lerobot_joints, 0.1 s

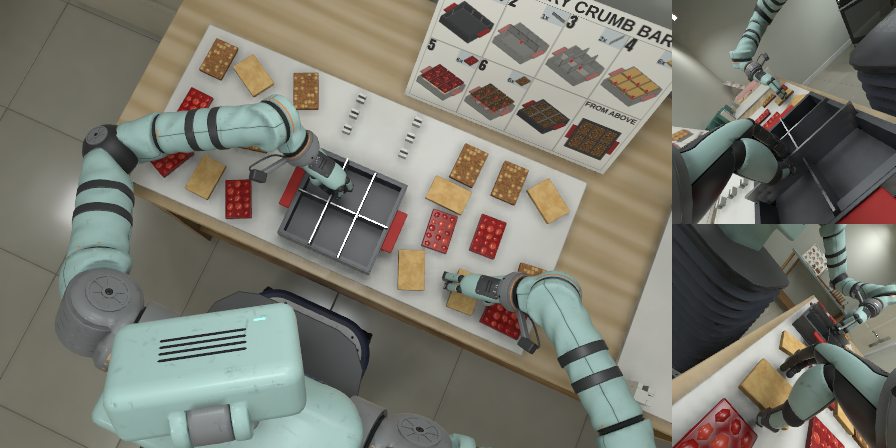R joints 37 92 -45 123 135 -63 -48, 344 -268 32, 0 0 -100, -5 100 0, 57, tips 12 5 105, 17 74 106, 3 74 105. L joints 57 45 -45 111 114 -78 -2, 407 31 65, -9 -13 -99, 0 99 -13, 0, tips 12 -35 104, 18 -44 105, 2 -44 105. Torso joints 242. Base. Camera 181 -77 1112, 16 7 -98, 41 -91 0
{"right_j1.pos": 37.4, "right_j2.pos": 91.6, "right_j3.pos": -44.8, "right_j4.pos": 123.2, "right_j5.pos": 135.2, "right_j6.pos": -62.9, "right_j7.pos": -48.0, "right_grip.pos": 71, "right_thumb_x.pos": 12.4, "right_thumb_y.pos": 4.6, "right_thumb_z.pos": 104.6, "right_index_x.pos": 17.4, "right_index_y.pos": 74.0, "right_index_z.pos": 105.6, "right_middle_x.pos": 3.4, "right_middle_y.pos": 74.1, "right_middle_z.pos": 105.1, "left_j1.pos": 56.9, "left_j2.pos": 44.9, "left_j3.pos": -45.1, "left_j4.pos": 110.5, "left_j5.pos": 113.9, "left_j6.pos": -78.4, "left_j7.pos": -2.4, "left_grip.pos": 0, "left_thumb_x.pos": 12.1, "left_thumb_y.pos": -34.6, "left_thumb_z.pos": 103.7, "left_index_x.pos": 17.5, "left_index_y.pos": -43.5, "left_index_z.pos": 105.1, "left_middle_x.pos": 1.8, "left_middle_y.pos": -43.9, "left_middle_z.pos": 104.6, "t1.pos": 242.4, "forward.pos": 0.0, "left.pos": 0.0, "turn_left.pos": 0.0}

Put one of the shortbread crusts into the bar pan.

{"right_j1.pos": 37.0, "right_j2.pos": 91.2, "right_j3.pos": -44.9, "right_j4.pos": 123.1, "right_j5.pos": 134.7, "right_j6.pos": -62.6, "right_j7.pos": -48.3, "right_grip.pos": 71, "right_thumb_x.pos": 12.5, "right_thumb_y.pos": 4.7, "right_thumb_z.pos": 104.6, "right_index_x.pos": 17.3, "right_index_y.pos": 74.0, "right_index_z.pos": 105.6, "right_middle_x.pos": 3.4, "right_middle_y.pos": 74.3, "right_middle_z.pos": 105.1, "left_j1.pos": 55.6, "left_j2.pos": 44.3, "left_j3.pos": -45.1, "left_j4.pos": 110.2, "left_j5.pos": 112.6, "left_j6.pos": -78.2, "left_j7.pos": -3.3, "left_grip.pos": 0, "left_thumb_x.pos": 16.5, "left_thumb_y.pos": -66.5, "left_thumb_z.pos": 83.8, "left_index_x.pos": 15.6, "left_index_y.pos": -20.5, "left_index_z.pos": 91.9, "left_middle_x.pos": 4.8, "left_middle_y.pos": -30.9, "left_middle_z.pos": 96.7, "t1.pos": 242.1, "forward.pos": 0.0, "left.pos": 0.1, "turn_left.pos": 0.0}
